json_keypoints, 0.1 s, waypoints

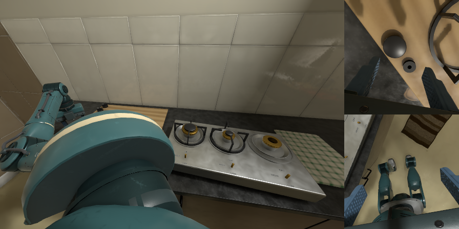R 402 -107 480, 0 0 -100, 0 -100 0, 110. L -125 725 97, 1 -1 -100, 99 12 1, 64. Base. Head 60 34. Camera 73 77 496, 41 72 -56, 87 -50 0
{"right": {"points": [402.3, -107.5, 599.6, 402.4, -42.4, 479.7, 402.3, -172.4, 479.6]}, "left": {"points": [-126.2, 725.4, 216.6, -83.1, 729.9, 97.1, -166.4, 719.5, 96.1]}, "base": [0.0, 0.0, 0.000], "head": [1.051, 0.599]}

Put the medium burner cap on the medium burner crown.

{"right": {"points": [402.6, -107.4, 599.2, 402.8, -42.4, 479.2, 402.6, -172.4, 479.2]}, "left": {"points": [-140.6, 730.0, 171.8, -97.9, 735.1, 52.1, -181.0, 723.0, 51.4]}, "base": [-0.3, 0.2, 0.000], "head": [1.045, 0.599]}
